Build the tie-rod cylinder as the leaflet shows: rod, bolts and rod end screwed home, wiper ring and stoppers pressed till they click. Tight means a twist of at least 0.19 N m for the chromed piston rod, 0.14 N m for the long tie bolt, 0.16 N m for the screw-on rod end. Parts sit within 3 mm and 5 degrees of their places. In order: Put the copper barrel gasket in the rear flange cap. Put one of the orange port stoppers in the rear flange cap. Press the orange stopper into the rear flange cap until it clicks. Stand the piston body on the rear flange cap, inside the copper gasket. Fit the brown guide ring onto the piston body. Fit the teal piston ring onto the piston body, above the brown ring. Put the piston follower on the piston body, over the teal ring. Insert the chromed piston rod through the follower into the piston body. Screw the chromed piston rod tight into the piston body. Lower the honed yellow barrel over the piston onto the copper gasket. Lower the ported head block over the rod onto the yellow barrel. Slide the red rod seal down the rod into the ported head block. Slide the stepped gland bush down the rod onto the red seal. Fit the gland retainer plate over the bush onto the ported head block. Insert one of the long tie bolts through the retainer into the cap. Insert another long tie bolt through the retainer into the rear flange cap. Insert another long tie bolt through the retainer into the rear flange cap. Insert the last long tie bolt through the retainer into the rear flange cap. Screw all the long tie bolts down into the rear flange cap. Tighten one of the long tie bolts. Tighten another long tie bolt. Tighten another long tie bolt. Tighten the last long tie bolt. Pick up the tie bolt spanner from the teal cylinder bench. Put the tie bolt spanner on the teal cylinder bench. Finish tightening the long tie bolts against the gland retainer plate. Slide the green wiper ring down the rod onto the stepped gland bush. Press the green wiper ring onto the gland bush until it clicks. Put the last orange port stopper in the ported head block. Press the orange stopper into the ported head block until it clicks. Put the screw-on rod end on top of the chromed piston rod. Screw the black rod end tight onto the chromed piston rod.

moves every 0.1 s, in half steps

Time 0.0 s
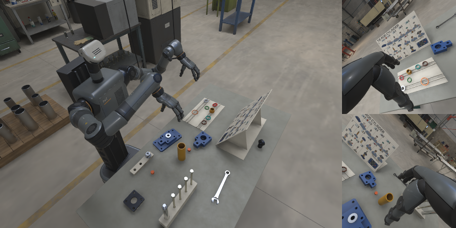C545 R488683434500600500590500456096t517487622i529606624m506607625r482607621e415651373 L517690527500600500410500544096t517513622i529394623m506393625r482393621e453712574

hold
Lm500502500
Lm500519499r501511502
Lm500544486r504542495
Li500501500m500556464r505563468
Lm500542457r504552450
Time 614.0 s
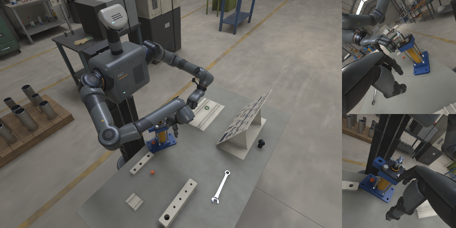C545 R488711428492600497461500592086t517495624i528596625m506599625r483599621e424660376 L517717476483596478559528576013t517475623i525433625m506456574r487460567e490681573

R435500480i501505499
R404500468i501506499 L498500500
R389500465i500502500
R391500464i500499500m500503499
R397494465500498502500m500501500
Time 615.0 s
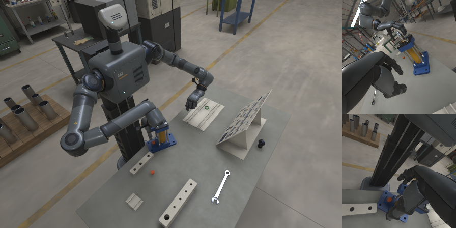C545 R451709426492600497461500592088t517495624i528599625m506599625r483599621e391655366 L517717476483596478559528576013t517475623i525433625m506456574r487460567e490681573

R481498547
R490502534
R510510520
R542510518
R575506528
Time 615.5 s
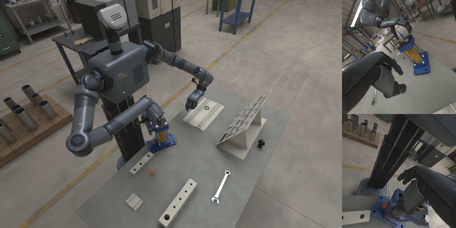C545 R451710434492600497461500592088t517495624i528599625m506599625r483599621e397658367 L517717476483596478559527576013t517475623i525433625m506456574r487460567e490681573

R595502537
R603500537
R605500539m500495500
R607502536
R567500530
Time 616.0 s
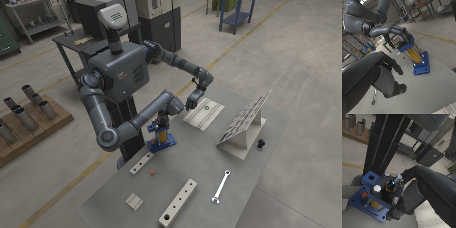C545 R475711445491600497460499592090t517495624i528599625m506603624r483600621e423664377 L517717476483596478559527576013t517475623i525433625m506456574r487460567e490681573

R499498516
R442500505
R418500498e439496469
R419500493
R433500491
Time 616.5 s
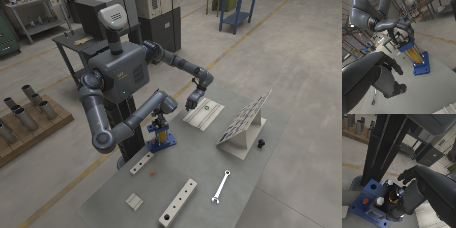C545 R466711447492600497461500592088t517495624i528599625m506599624r483599621e415663373 L516717476483596478559527576013t517475623i525433625m506456574r487460567e490681573

R445500488
R446500482
R444502472t504504501
R451500459t503506501
R471498455t501502500
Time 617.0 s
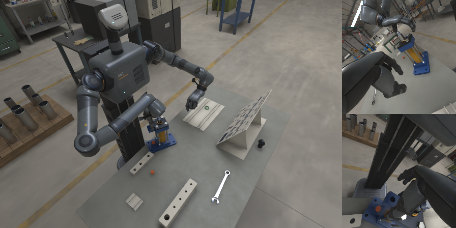C545 R452710440492600497461500592087t517495623i528599625m506599624r483599621e399660368 L517717476483596478559528576013t517475623i525433625m506456574r487460567e490681573

R494502460
R529502480t500499500
R567500511
R594500533
R605502539r500496501
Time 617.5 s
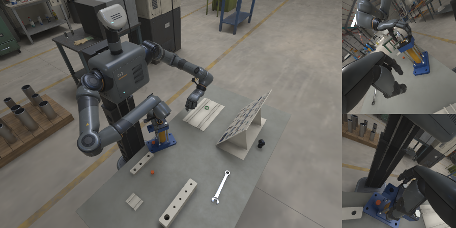C545 R462710439492600498460499592090t517495623i528598625m506603623r483600621e407662370 L516717476484596478559527576013t517475623i525433625m506456574r487460567e490681573

R607502538m500495501
R607502538
R565500532m500496501
R498500519e502496500
R442500507
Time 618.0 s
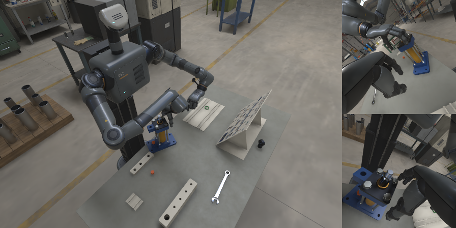C545 R480711448491600497461499592088t517495623i528599624m506599625r483599621e425663378 L517717476483596478559528576013t517475623i525433625m506456574r487460567e490681574

R418500498
R419500493
R433500493
R445500488
R446500482
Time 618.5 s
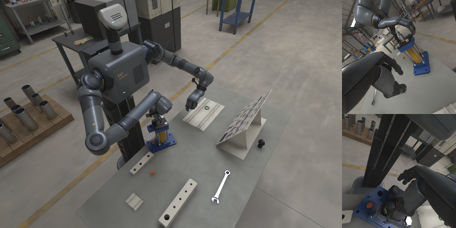C545 R461710446493600497461500592091t514491622i528599625m506599625r483599621e409663371 L517717476483596478559528576013t517475623i525433625m506456574r487460567e490681573

R452502485
R472502493t503505502
Rt500501501
hold
hold
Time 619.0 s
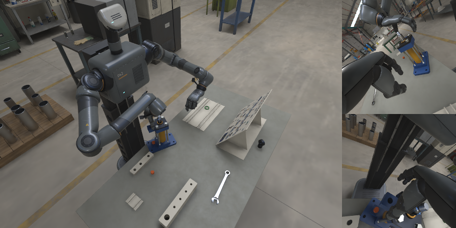C545 R454711444492600497461500592088t517494624i528599625m506599625r483599621e403662369 L517717476483596478559528576013t517475623i525433625m506456574r487460567e490681573

hold
R498500498
R497500496
hold
hold
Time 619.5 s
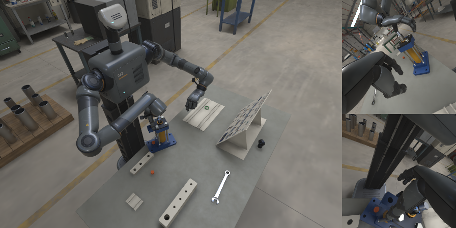C545 R454711444492600497461500592088t517494624i528599625m506599625r483599621e403661369 L517717476483596478559528576013t517475623i525433625m506456574r487460567e490681573

hold
R486498478
R471498457
R479500453
R504502467
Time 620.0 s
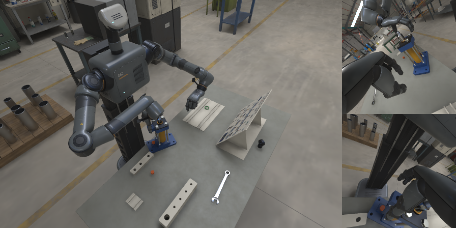C545 R451710436492600497461500592088t517494624i528599625m506599625r483599621e395658367 L517717476483596478559528576013t517475623i525433625m506456574r487460567e490681573

R546500497
R582500525
R603500537
R610502540
R606502541e601504537
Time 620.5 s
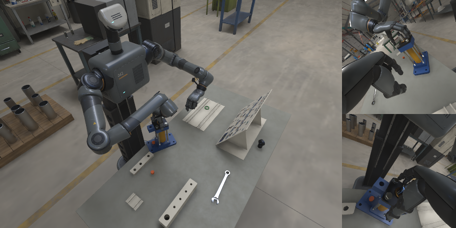C545 R467710441491600498460499592090t517494624i529601624m506600624r483601621e415663373 L517717476483596478559527576013t517475623i525433625m506456574r487460567e490681573

R590504535
R531502524m500494501
R466502515m500499500
R427500504
R416500496
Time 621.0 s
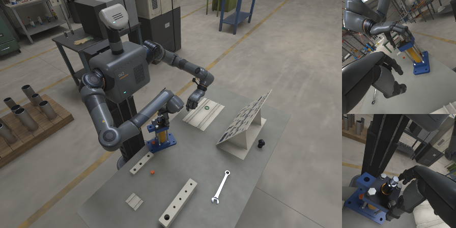C545 R476710448491600497461499592088t517494624i528599625m506599625r483599621e420663375 L517717476483596478559528576013t517475623i525433625m506456574r487460567e490681573

R425500492
R437500490
R446500486
R450502481t503502500
R477502478t504505501
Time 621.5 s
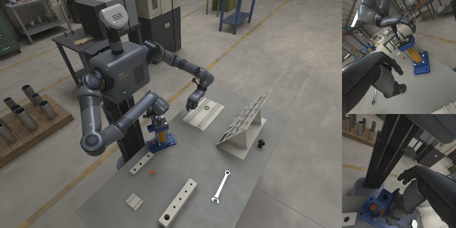C545 R458710445492600496461500592092t515490623i528599625m506599625r483599621e404661370 L517717476483596478559528576013t517475623i525433625m506456574r487460567e490681573

R517500480
R548498497
R562500516
R548500527
R519500527t499500500
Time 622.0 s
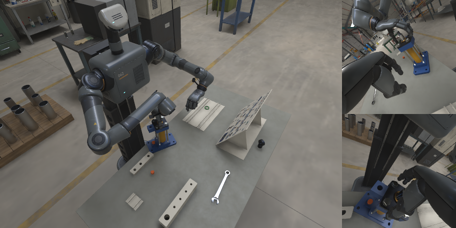C545 R466711445491600497461499592087t517495623i528599625m506599625r483599621e413663372 L517717476483596478559528576013t517475623i525433625m506456574r487460567e490681573

R482500512
R453500497
R440500485
R445500480 L500500498
R478502480t505505502
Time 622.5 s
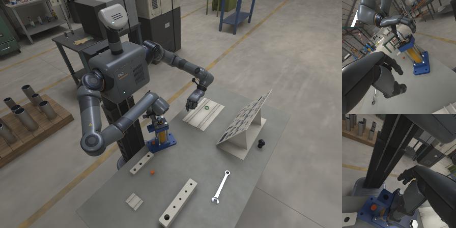C545 R456710444492600497461500592090t515493623i528599625m506599625r483599621e404662370 L517717476483596478559528576013t517475623i525433625m506456574r487460567e490681573

R519500482t502502501e510490498
R548498497
R560500515
R546502526 L502500502
R519500527
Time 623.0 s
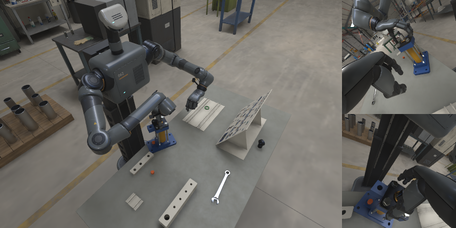C545 R465711444491600497461499592088t517495624i528598625m506599625r483599621e413662372 L517717476483596478559528576013t517475623i525433625m506456574r487460567e490681573

R480500514
R451500497
R440500485
R447500480
R477500478
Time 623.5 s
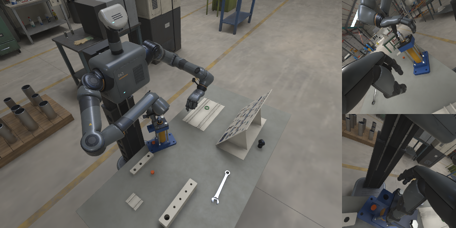C545 R456711444492600497461500592090t516492623i528599625m506599625r483599621e405661370 L517717476483596478559528576013t517475623i525433625m506456574r487460567e490681573

R517498480
R547500499
R562500514
R557498520
R540496517
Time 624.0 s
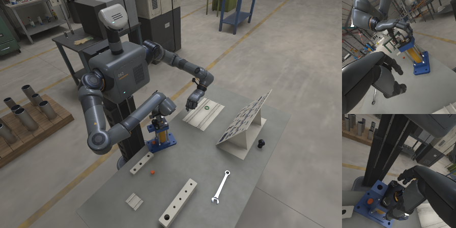C545 R467710445491600497461499592088t517494624i528598625m506599625r483599621e414662372 L517717476483596478559528576013t517475623i525433625m506456574r487460567e490681573

R518498509
R505500503
R500500500
hold
R498500500
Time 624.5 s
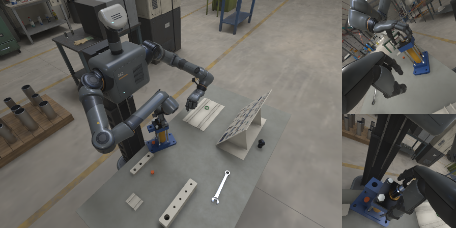C545 R470710446492600497461500592088t517494624i528598625m506599625r483599621e416663374 L517717476483596478559527576013t517475623i525433625m506456574r487460567e490681573

R489502506
R478502510
R473502509
R473502505
R475502499
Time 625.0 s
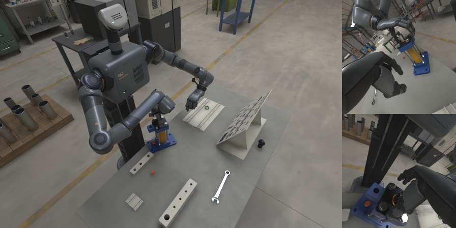C545 R465711448492600497461500592088t517494624i528598625m506599625r483599621e413663373 L517717476483596478559528576013t517475623i525433625m506456574r487460567e490681573

R481500496
R487500496
hold
R496500499
Rt505502500
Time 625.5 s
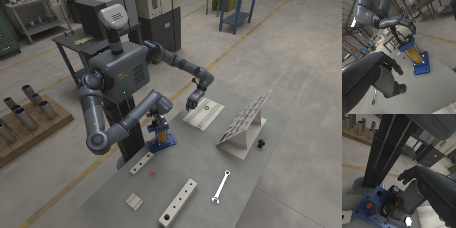C545 R462711447492600497461500592089t514493623i528598625m506599625r483599621e411663372 L517717476483596478559528576013t517475623i525433625m506456574r487460567e490681573

R496500499 L498500498
R493502497t506503501
R491506496
R484506493t506504502
R474504491t506505502
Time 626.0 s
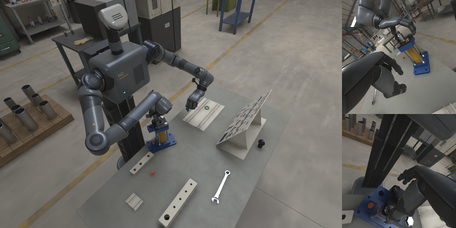C545 R461711446492600496461500592092t516490622i528598625m506599625r483599621e409663371 L517717476483596478559528576013t517475623i525433625m506456574r487460567e490681573

R469500490t506507502 L498498500
R469498490t503508502
R489498486t499503500
R517498484t496499499 L500500502
R542498494t496497499
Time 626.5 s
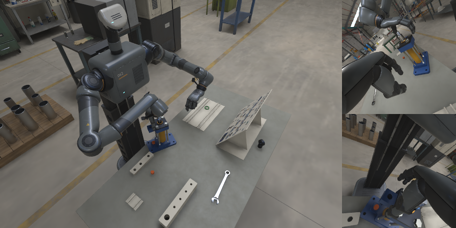C545 R456711443492600497461500592085t520497624i528598625m506599625r483599621e404662370 L516717476483596478559528576013t517475623i525433625m506456574r487460567e490681573

R557500511e553502512
R549500523
R528500527
R502500520
R479500508
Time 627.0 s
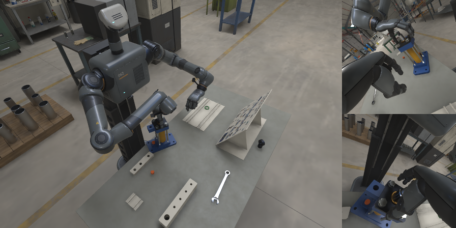C545 R467711447491600497461500592088t517494623i528598625m506599625r483599621e415663373 L517717476483596478559528576013t517475623i525433625m506456574r487460567e490681573

R469502498
R470502492
R471500489
R469500490t503502501
R467500490t504504501
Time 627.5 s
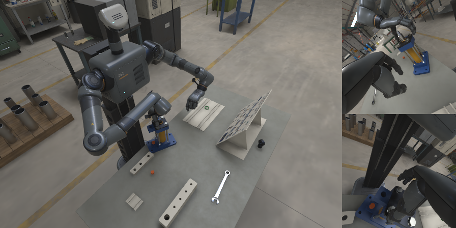C545 R459711445492600497461500592092t514490622i528598625m506599625r483599621e407662370 L517717476483596478559528576013t517475623i525433625m506456574r487460567e490681573

R469498488t504506502
R489496486
R517496484t500501500
R544498496t499499500
R558500513
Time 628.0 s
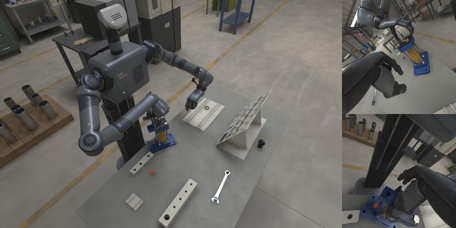C545 R458711442492600497461500592087t518496624i528598625m506599625r483599621e406661370 L517717476483596478559528576013t517475623i525433625m506456574r487460567e490681573

R555500520
R542498516
R524498510
hold
hold
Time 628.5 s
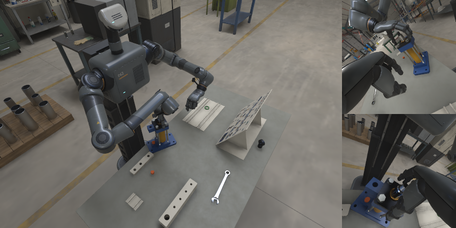C545 R469711446491600497461500592088t517494624i528598625m506599625r483599621e416663373 L517717476483596478559528576013t517475623i525433625m506456574r487460567e490681573

hold
R491502508
R484504513
R475504509 L500500500
R470502502
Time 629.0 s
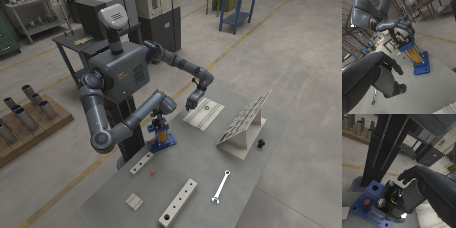C545 R466711447492600497461500592088t517494624i528598625m506599625r483599621e414663373 L517717476483596478559528576013t517475623i525433625m506456574r487460567e490681573

R468500494
R470500492
R471500489
R469500490t504503501
R467500490t505505501
